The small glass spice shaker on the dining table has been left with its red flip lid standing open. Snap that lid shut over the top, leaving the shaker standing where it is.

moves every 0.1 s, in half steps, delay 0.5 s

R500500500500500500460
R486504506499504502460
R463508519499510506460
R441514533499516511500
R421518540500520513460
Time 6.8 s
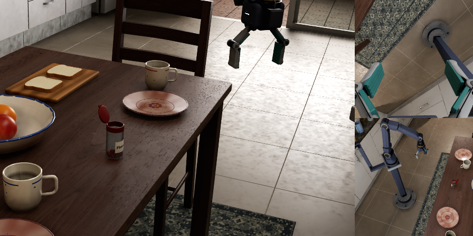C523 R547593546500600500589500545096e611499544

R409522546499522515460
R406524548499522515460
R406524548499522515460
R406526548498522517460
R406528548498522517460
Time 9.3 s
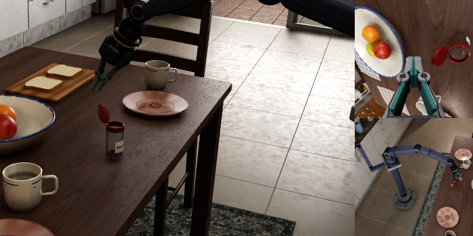C523 R459628593455588513583547470000e553555564

R498528499
R511518497
R522506493
R533494488
R543494486
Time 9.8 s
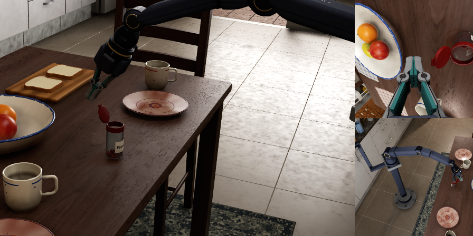C523 R457634591455588513583547470000e551560563

R548502486
R544514484
R534520486
R524522492
R515522497
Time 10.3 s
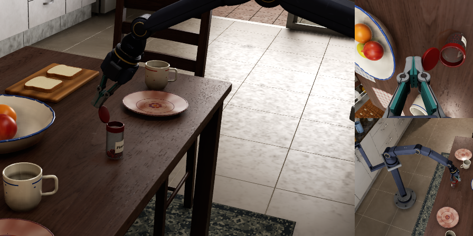C523 R462636589454588513583547470000e552556562

R508520497
R505518498
R502514501
R499510502
hold
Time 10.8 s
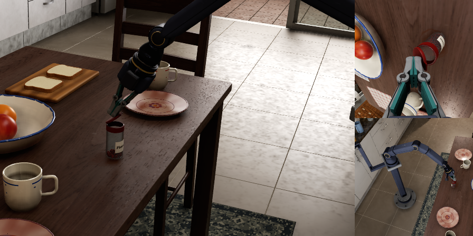C523 R472641586455588513583547470000e555546560

R500502500
hold
hold
R500484500
R503466499500500500540
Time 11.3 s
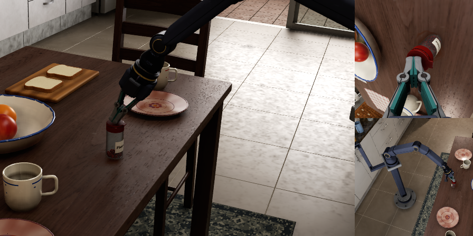C523 R473645586455588513583547470000e554548561

R505448498500500500540
R511438497500500500540
R516436495498500499540
R523436494498500499540
R533440492500500500540
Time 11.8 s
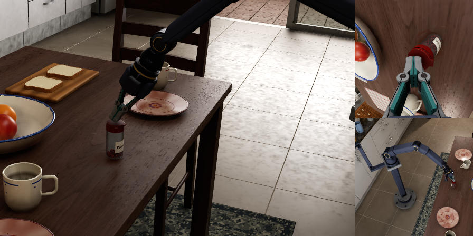C523 R473644586455588513583547470000e554547561

R539446489500500500540
R542456488500500500540
R542466488500500500540
R537478490501500498540
R526486493499500497540
